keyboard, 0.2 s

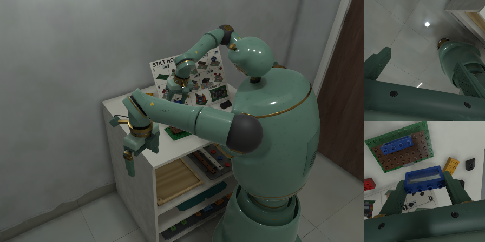R -15 776 1136, -18 98 4, -87 -14 -47, 63. L -106 671 664, 0 100 0, 53 0 85, 110. Base. Camera 926, 1 61 79, 100 -2 0

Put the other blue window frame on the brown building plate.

R> x10 B -5 -35 1.2
